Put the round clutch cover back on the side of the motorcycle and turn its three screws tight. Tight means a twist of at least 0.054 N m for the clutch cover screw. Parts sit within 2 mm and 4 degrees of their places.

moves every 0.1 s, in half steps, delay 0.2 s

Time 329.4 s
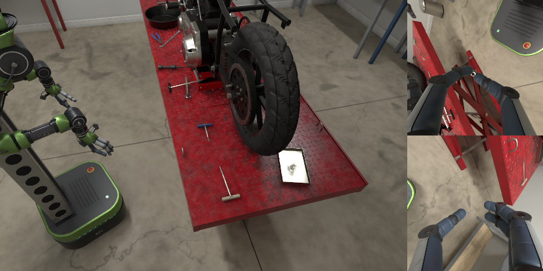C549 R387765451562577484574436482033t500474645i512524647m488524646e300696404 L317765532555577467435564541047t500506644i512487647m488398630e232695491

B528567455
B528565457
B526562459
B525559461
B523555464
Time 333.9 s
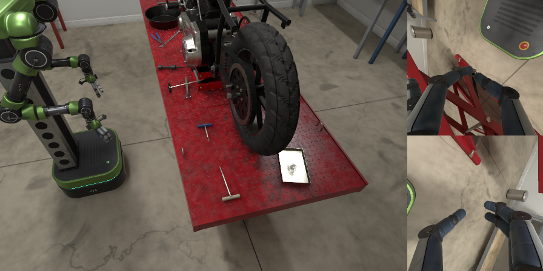C549 R365810505552577463563436456033t500474645i512524647m488524646e266740493 L328810606539577449454564561047t500506644i512487647m488398630e234739599

hold
hold
hold
L544498511500486491500
L588494524502474480500
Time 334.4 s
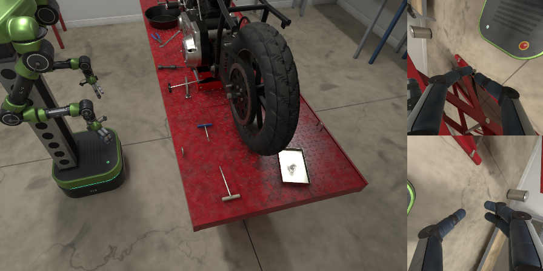C549 R365812506553577463563436456033t500474645i512524647m488524646e266743492 L328812606539577449454564561047t500506644i512487647m488398630e233742599

L626488534500462470500
L640480537500458468500
L641474538496456466500
L640468537494456467500
L636462535492456466500
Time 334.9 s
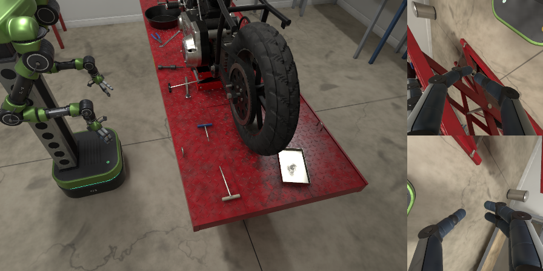C549 R365812506553577463563436456033t500474645i512524647m488524646e266743492 L349809612561569460453572551047t500506644i512487647m488398630e241748603

L635456534490456465500
L629452531487456465500
L626446529483458465500
L622442524480460466500
L618436523478460465500
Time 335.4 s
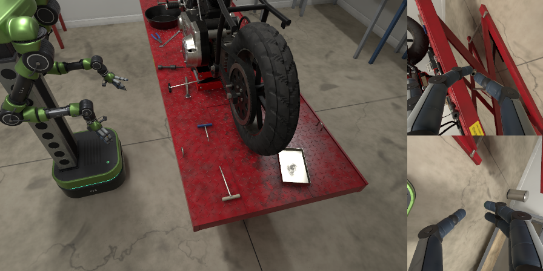C549 R365812506552577463563436456033t500474645i512524647m488524646e266743492 L372802618582552475457583535047t500506644i512487647m488398630e249754607

L616430519478462465500
R507498504501498498500 L610428516476462466500
R537492523505494491500 L606424516473464466500
R575486546512488482500 L602424514468466466500
R607478567516482475500 L598424514467468468500
